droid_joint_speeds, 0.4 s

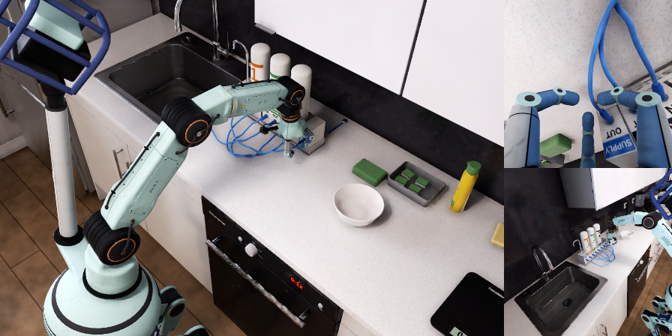R joints -2 28 67 -1 66 -32, 608 15 966, 15 0 -99, 82 55 12, 29, tips 0 -22 133, 20 12 133, -20 11 132. Torso joints 160. Base. Camera -201 -886 2080, 41 58 -71, 81 -58 0

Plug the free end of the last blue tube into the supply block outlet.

[0.01, -0.15, 0.13, 0.01, 0.02, -0.02, 0.81, 0.000, 0.000, 0.000, -0.004, -0.002, 0.001, 0.000, 0.000, 0.000, 0.000, 0.000, 0.000, 0.000]
